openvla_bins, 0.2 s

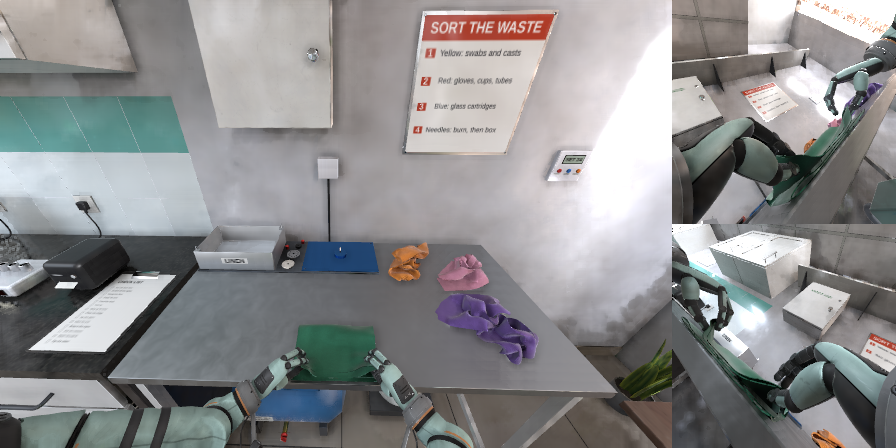R 84 342 546, -45 12 88, -30 -95 -2, 12, tips 12 28 104, 18 52 105, 3 52 105. L -83 343 549, 61 20 77, -41 91 9, 5, tips 13 -31 104, 18 -48 106, 3 -49 105. Base. Head 2 27. Camera 599, 0 -87 -50

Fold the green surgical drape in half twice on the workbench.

135 130 123 128 128 128 65 128 126 128 128 130 128 128 130 128 121 129 123 128 128 128 43 128 130 128 128 127 129 128 126 128 128 128 128 128 128
